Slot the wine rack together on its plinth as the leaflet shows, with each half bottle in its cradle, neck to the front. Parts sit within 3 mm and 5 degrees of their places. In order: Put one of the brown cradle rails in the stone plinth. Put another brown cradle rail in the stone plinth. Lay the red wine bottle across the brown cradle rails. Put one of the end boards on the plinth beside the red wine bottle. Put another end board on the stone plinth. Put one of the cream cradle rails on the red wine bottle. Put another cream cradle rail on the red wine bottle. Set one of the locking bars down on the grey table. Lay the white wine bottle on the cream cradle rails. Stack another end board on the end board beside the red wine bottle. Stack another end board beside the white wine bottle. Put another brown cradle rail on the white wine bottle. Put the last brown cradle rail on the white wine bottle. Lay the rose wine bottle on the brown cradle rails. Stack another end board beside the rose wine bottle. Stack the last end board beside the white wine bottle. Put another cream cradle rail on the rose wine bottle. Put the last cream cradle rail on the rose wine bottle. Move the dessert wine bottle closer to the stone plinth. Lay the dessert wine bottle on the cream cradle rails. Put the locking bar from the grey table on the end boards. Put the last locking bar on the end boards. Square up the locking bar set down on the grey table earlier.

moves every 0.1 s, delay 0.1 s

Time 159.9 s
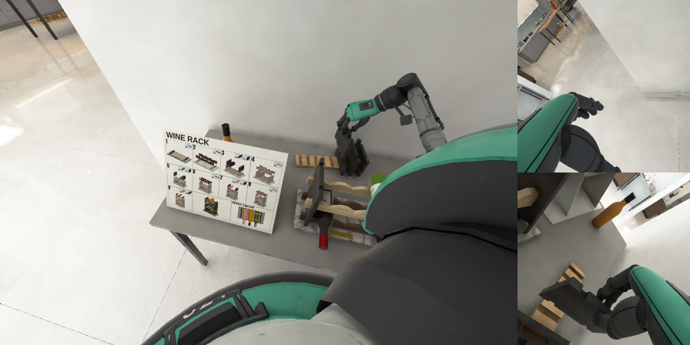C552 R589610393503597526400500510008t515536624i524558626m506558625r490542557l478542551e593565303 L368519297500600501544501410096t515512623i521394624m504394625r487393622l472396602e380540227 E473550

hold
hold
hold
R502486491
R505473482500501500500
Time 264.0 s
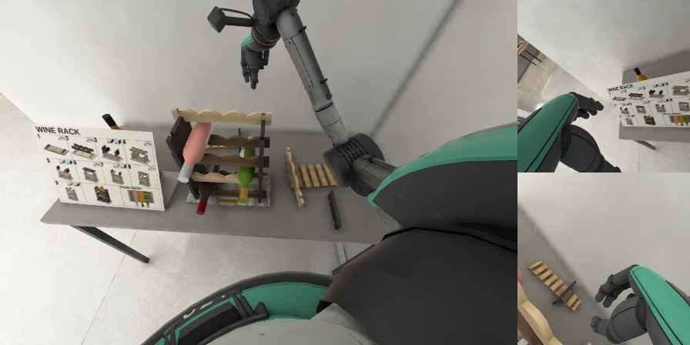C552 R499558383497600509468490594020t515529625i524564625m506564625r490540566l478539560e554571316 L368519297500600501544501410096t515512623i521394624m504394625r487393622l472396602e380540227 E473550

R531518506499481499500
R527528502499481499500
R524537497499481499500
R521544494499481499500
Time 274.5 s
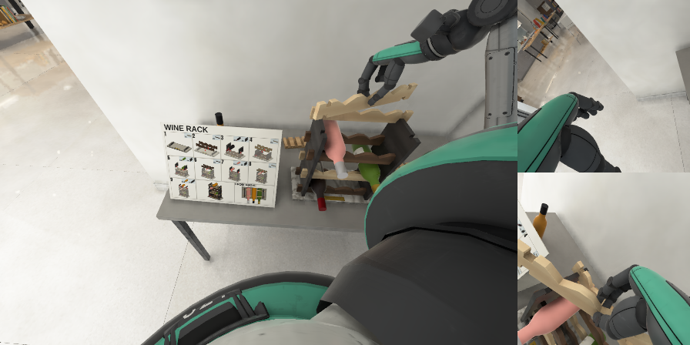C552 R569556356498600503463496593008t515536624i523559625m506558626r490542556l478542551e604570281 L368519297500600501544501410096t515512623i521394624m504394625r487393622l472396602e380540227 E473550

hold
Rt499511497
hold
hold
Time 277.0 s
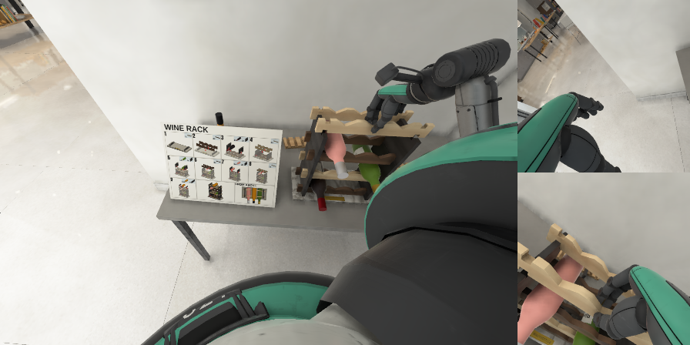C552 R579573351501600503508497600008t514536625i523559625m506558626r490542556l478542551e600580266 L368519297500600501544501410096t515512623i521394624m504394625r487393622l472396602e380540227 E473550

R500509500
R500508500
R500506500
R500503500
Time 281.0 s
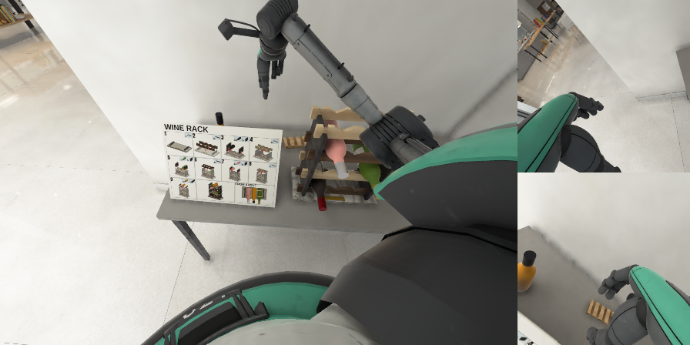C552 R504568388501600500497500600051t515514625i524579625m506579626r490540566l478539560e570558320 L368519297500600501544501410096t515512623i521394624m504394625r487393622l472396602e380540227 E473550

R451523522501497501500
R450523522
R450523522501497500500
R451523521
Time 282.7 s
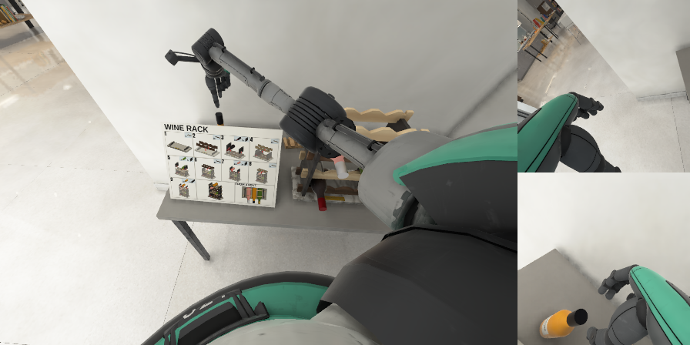C552 R464587408500600501490499599051t515514625i524579625m506579626r490540566l478539560e527550323 L368519297500600501544501410096t515512623i521394624m504394625r487393622l472396602e380540227 E473550

hold
R498510498501500501500
R497520497
R498525497501500501500
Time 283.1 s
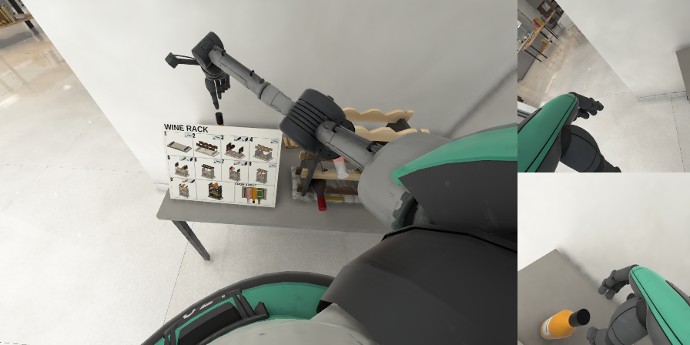C552 R463590407499600501490499599051t515514625i524579625m506579626r490540566l478539560e527551323 L368519297500600501544501410096t515512623i521394624m504394625r487393622l472396602e380540227 E473550

R498522499
R499521499
R500520500
R500520500
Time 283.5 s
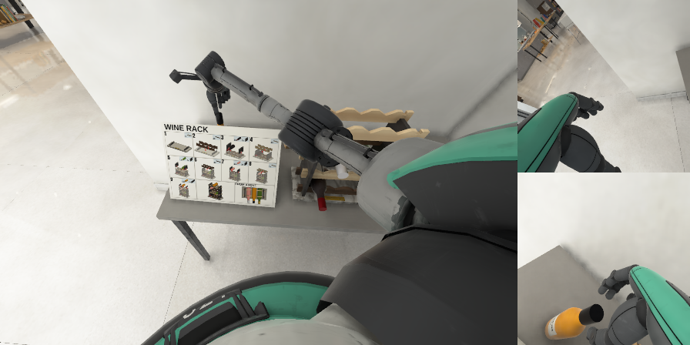C552 R463599407498600502490498599051t515514625i524579625m506579626r490540566l478539560e527555321 L368519297500600501544501410096t515512623i521394624m504394625r487393622l472396602e380540227 E473550

R500517500
R500511500
hold
hold
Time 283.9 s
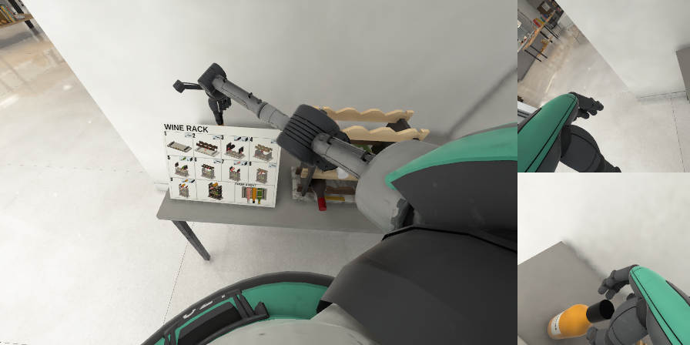C552 R463605407498600502490498599051t515514625i524579625m506579626r490540566l478539560e525557320 L368519297500600501544501410096t515512623i521394624m504394625r487393622l472396602e380540227 E473550

Rt500504500i500497500m500497500
Rt500507500i500495500m500495500
Ri500495500m500495500
Rt500505500i500495500m500495500
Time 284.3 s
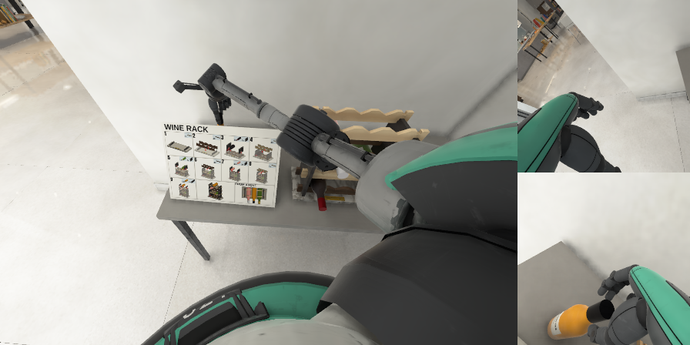C552 R463605407498600502490498599042t515519625i524576625m506576626r490540566l478539560e525557320 L368519297500600501544501410096t515512623i521394624m504394625r487393622l472396602e380540227 E473550

Rt500504500i500495500m500495500
Rt500504500i500495500m500495500
Rt500505500i500495500m500495500
Rt500505500i500495500m500495500
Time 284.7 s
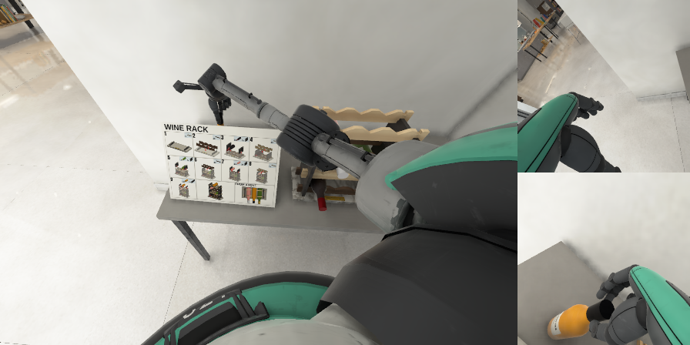C552 R463605407498600502490498599031t515524625i523569625m506569626r490540566l478539560e525557320 L368519297500600501544501410096t515512623i521394624m504394625r487393622l472396602e380540227 E473550

Rt500505500i500495500m500494500
Rt500499500i500495500m500494500
Ri500495500m500497500
Ri500495500m500500499
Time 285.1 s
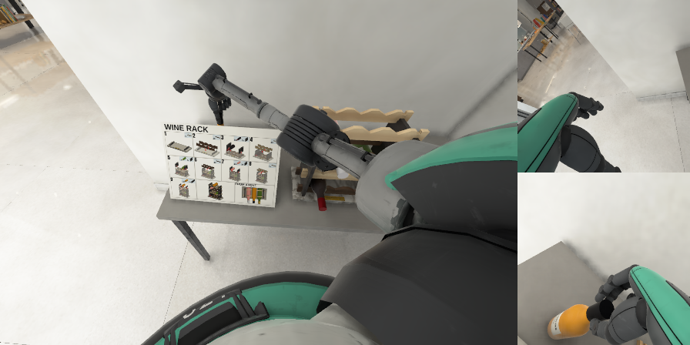C552 R463605407498600502490498599024t515525625i524563626m506564626r490540566l478539560e525557320 L368519297500600501544501410096t515512623i521394624m504394625r487393622l472396602e380540227 E473550

Rt500503499i500499500m500498499
R500499499t501516496i499495498m500492497r500500499l501500499
Rt502526492i498490496m500488495r500500497l501500497
R500498500t502527491i498488495m499487494
R500496500t502524492m499487495r500500497l501500497
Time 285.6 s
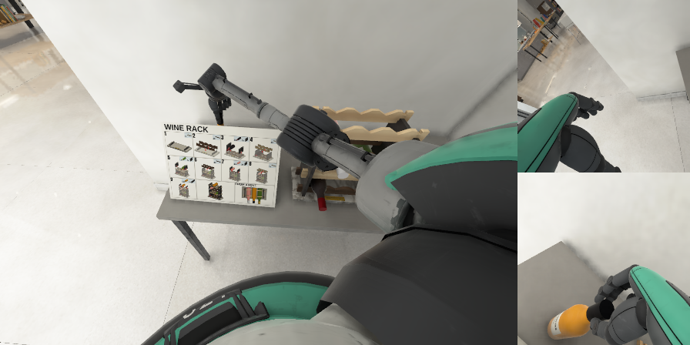C552 R463605407498600502490498599020t515527624i524561625m507563625r490540565l479539558e526557320 L368519297500600501544501410096t515512623i521394624m504394625r487393622l472396602e380540227 E473550

R500494500t502526492i498488496r500500497
R500492500t503529489i498487495m500485493r500500497l500500498
R500489500t503532487i498485494m499484492r500500497l500500498
R500486499t503533487i497484494m499482492r500500497l500500498
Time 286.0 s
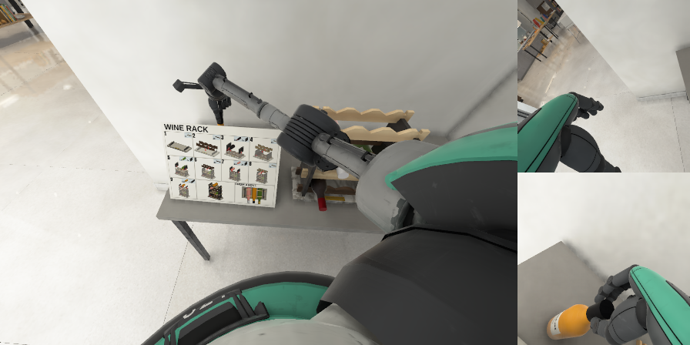C552 R463605407498600502490498599019t515527624i524561625m506563626r490540561l479540555e526556320 L368519297500600501544500410096t515512623i521394624m504394625r487393622l472396602e380539226 E473550

R500483499m499482491r500501497l500501498e504493504
R500479499l500501498
R500479499
R500484499r499501499l500501499
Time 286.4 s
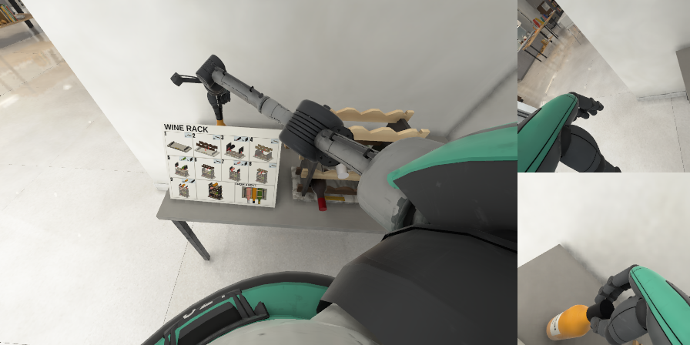C552 R463599407498600502490498599019t515528624i523561625m506562626r490541558l479540552e527554321 L368519297500600501544501410096t515512623i521394624m504394625r487393622l472396602e380540227 E473550

R500490499
hold
Rr500501499
hold
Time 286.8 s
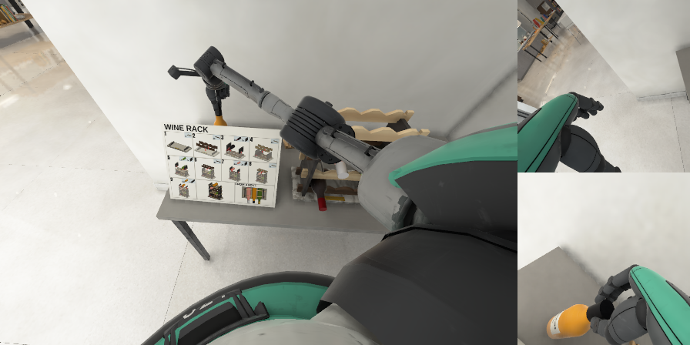C552 R463595407498600502490498599019t515528624i523561625m506562626r490541557l478541551e527553321 L368519297500600501544500410096t515512623i521394624m504394625r487393622l472396602e380540227 E473550

hold
hold
R500496499
R501495499
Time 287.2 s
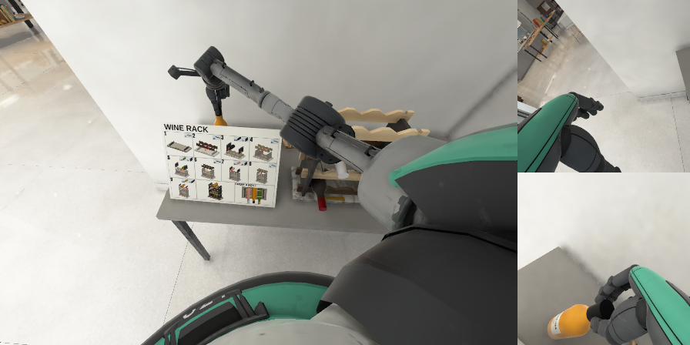C552 R463596407498600502490498599019t515528624i523561625m506562626r490542556l478541551e527553321 L368519297500600501544500410096t515512623i521394624m504394625r487393622l472396602e380540227 E473550

hold
R501497499
hold
hold
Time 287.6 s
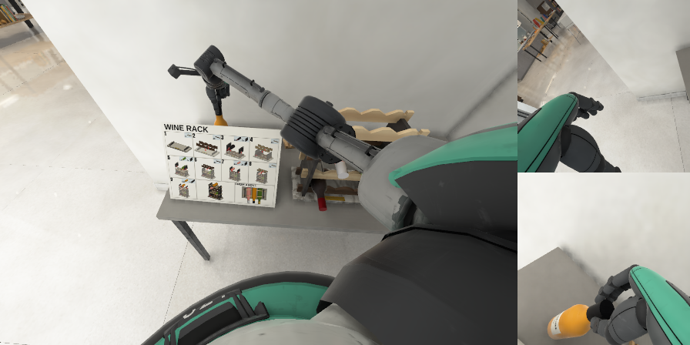C552 R463595407498600502490498599019t515528624i523561625m506562626r490542556l478541551e528553322 L368519297500600501544500410096t515512623i521394624m504394625r487393622l472396602e380540227 E473550

R500494499 L500497498
R500487499e495495495 L501489498e501492501
R500477498e492488492 L501480498e503484503
R500471498e490481491 L501473498e503477503
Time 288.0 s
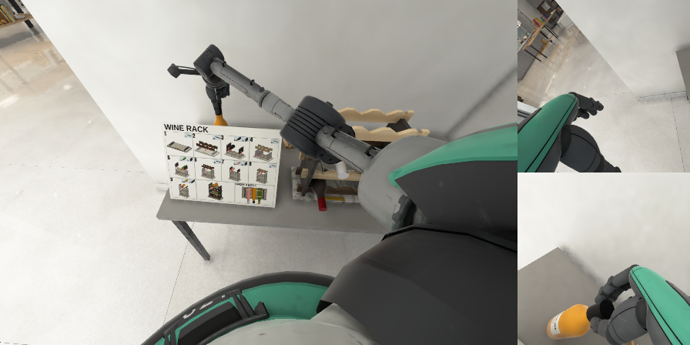C552 R463594407498600502490498599019t515528624i523561625m506562626r490542556l478541551e527554321 L368518297500600500544500410096t515512623i521394624m504394625r487393622l472396602e380539227 E473550

R500473498e491480493 L501475498e503478503
R499479498e493482494 L501480499e502482501
R500483498500499500500t502532487r500501499e494483494 L500484500e502484501
R500486499e494482493 L500488500e502486498
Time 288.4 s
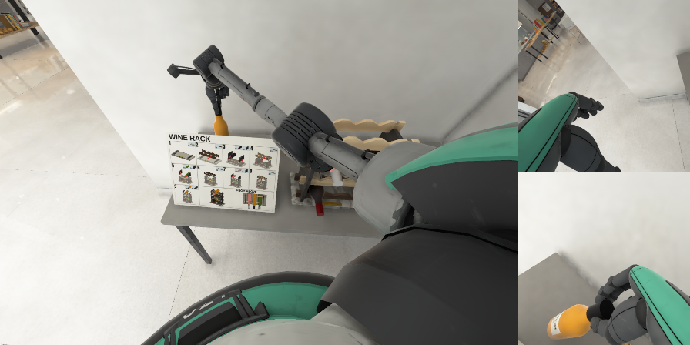C551 R462593408498600502490498599019t515528624i523561625m506562626r490542556l478541551e522555320 L367517298500600501544501410096t515512623i521394624m504394625r487393622l472396602e380539230 E473550

R500491499500500500500e494489494 L500493500
hold
hold
R499496500
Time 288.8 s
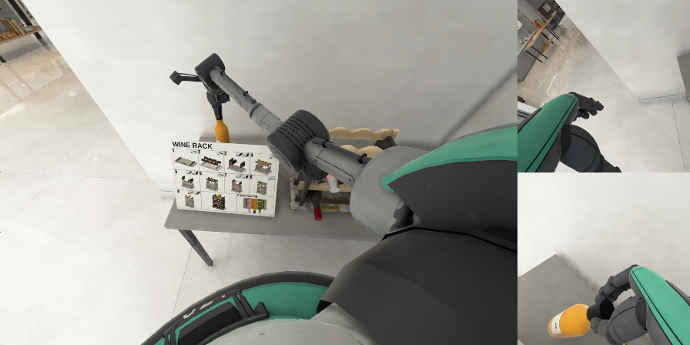C551 R462597409498600502490498599019t515528624i523561625m506562625r490543556l478541551e520557318 L367521299500600501544500410096t515512623i521394624m504394625r487393622l472396602e381542230 E473550

hold
hold
B499497500
B498492500
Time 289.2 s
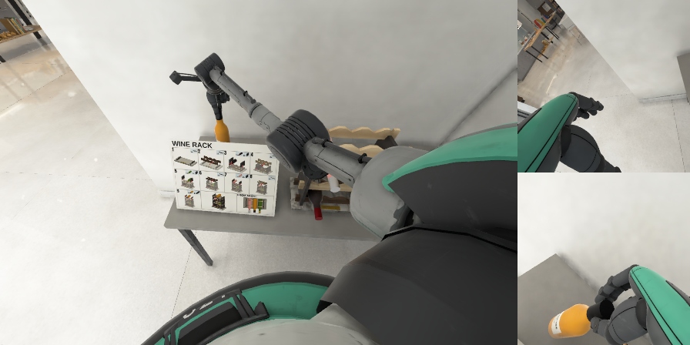C551 R462596409498600502490498599019t515528624i523561625m506562625r490543556l478541551e520557318 L367520299500600501544500410096t515512623i521394624m504394625r487393622l472396602e381541230 E473550

B496485500
B495479500
B493472500
B491467500
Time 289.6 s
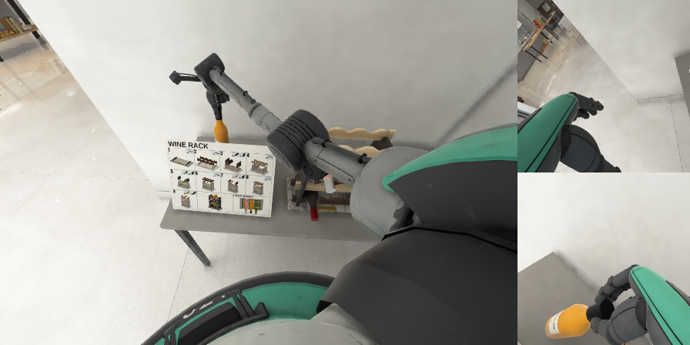C551 R462596409498600502490498599019t515528624i523561625m506562626r490543556l478541551e521557318 L367520299501600501544500410096t515512623i521394624m504394625r487393622l472396602e382541230 E473550

B490462500
B489458500
B488453500
Rt501532487 B487449499
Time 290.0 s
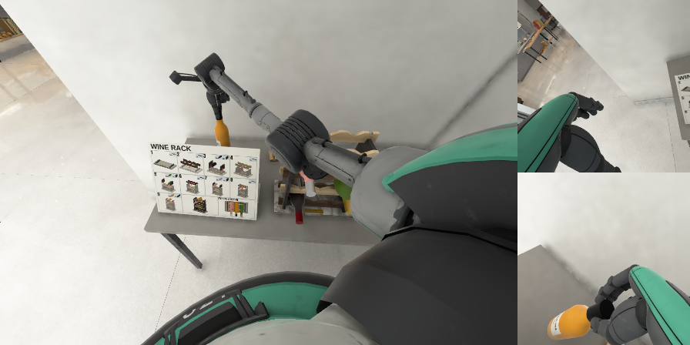C551 R462596409498600502490498599019t515528624i523561625m506562625r490543556l478541551e520557318 L367520299501600501544500410096t515512623i521394624m504394625r487393622l472396602e381541230 E473550

B486446499
B485445500
B485443500
B485442500
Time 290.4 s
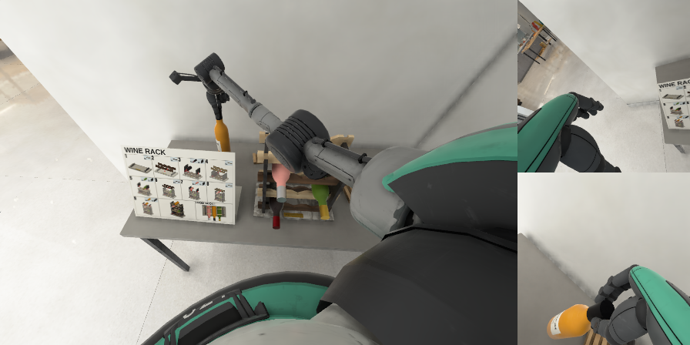C551 R462596409498600502490498599019t514528624i523561625m506562626r490543556l478541551e520557318 L367520299500600501544500410096t515512623i521394624m504394625r487393622l472396602e381541230 E473550

B485443500
B485444500
B486445499
B486447499
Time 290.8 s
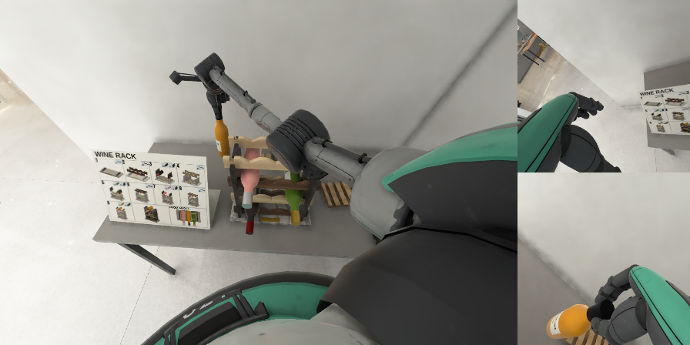C551 R462596409498600502490498599019t514528624i523561625m506562626r490543556l478541551e520557318 L367520299500600501544500410096t515512623i521394624m504394625r487393622l472396602e381541230 E473550

B487450500
B488453500
B489458500
Rm500481490 B490463500
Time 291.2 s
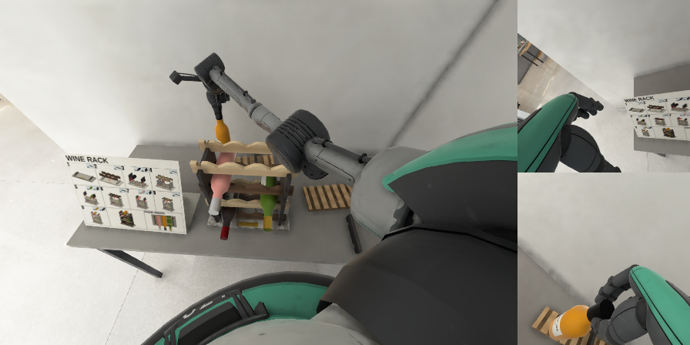C551 R462596409498600502490498599019t514528624i523561625m506562626r490543556l478541551e519557318 L367520299500600501544501410096t515512623i521394624m504394625r487393622l472396602e380541230 E473550

B492468500
B494473500
Rt503533487i498486494 B495480500
B496486500
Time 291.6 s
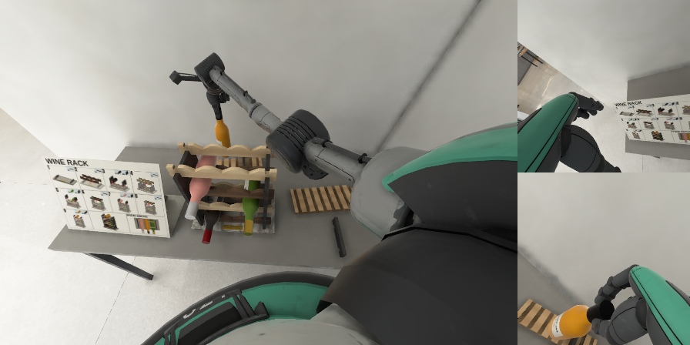C551 R462596409498600502490498599019t512527624i523559625m509563625r490543556l478541551e519557318 L367520299500600501544501410096t515512623i521394624m504394625r487393622l472396602e380541230 E473550

Rt506533487i498488495 B498492499
hold
hold
Rt507533487m495480489
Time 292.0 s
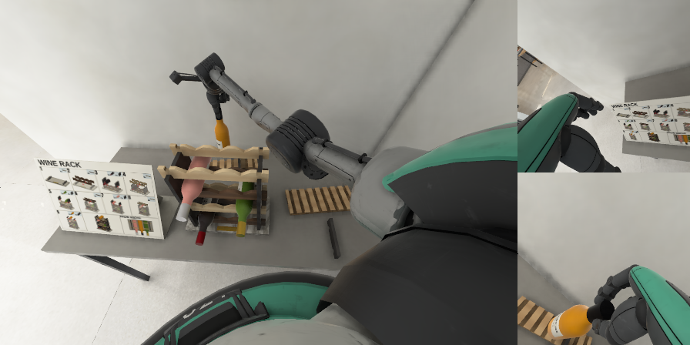C551 R462596409498600502490498599019t512527624i524559625m510563625r490543556l478541551e519557318 L367520299500600501544501410096t515512623i521394624m504394625r487393622l472396602e380541230 E473550

hold
hold
Ri498487495m503483491
hold
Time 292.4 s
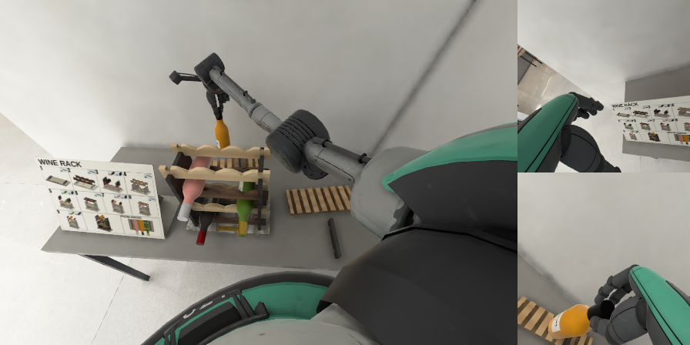C551 R462596409498600502490498599017t517529624i523560625m501560624r490543556l478541551e520557318 L367520299500600501544500410096t515512623i521394624m504394625r487393622l472396602e381541230 E473550

hold
Rt499531487
hold
R503498499500499500500
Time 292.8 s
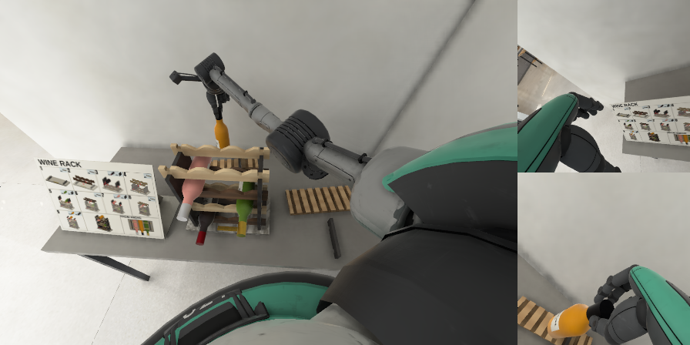C551 R462596409498600502490498599017t518528624i524560625m504561625r490543556l478541551e520557318 L367520299500600501544500410096t515512623i521394624m504394625r487393622l472396602e381541230 E473550

R518501497500495500500
R535504495500490500500
R548506490500486500500t498531488m502482491
R553506484499484500500
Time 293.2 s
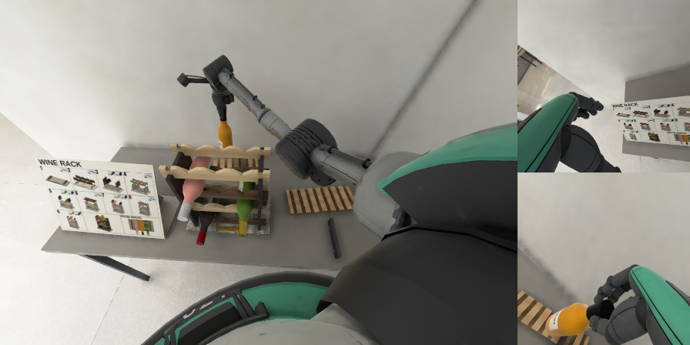C551 R469597408498600502483498598017t518529624i524560625m504561625r490543556l478541551e528564318 L367520299501600501544500410096t515512623i521394624m504394625r487393622l472396602e381541230 E473550

R552503476499484500500
R548500469499484500500
R544499463499484500500
R542498461499484499500t506532487i497490496m496479489
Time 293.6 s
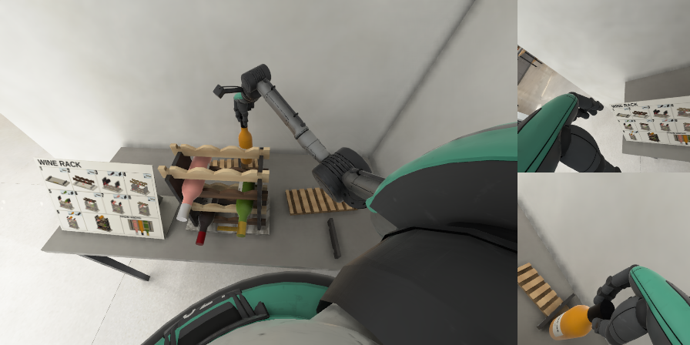C551 R489600399498600502462497592018t512528624i525558624m509563626r490543556l478541551e549577312 L367520299500600501544500410096t515512623i521394624m504394625r487393622l472396602e380541230 E473550

R541498460499484499500
R542497460499484500500
R542498460499484500500t508532487
R542498460499484500500
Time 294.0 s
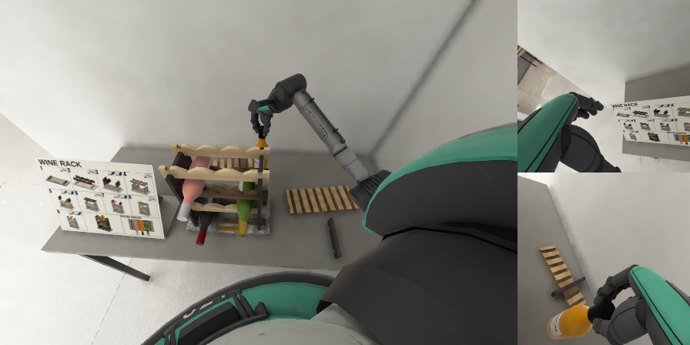C551 R506600382499600502442497581018t512528624i524558624m508563626r490543556l478541551e570583301 L367520299501600501544500410096t515512623i521394624m504394625r487393622l472396602e381541230 E473550

R541498460498484500500
R541497459498484499500
R541497459499484499500
R541498459499484500500
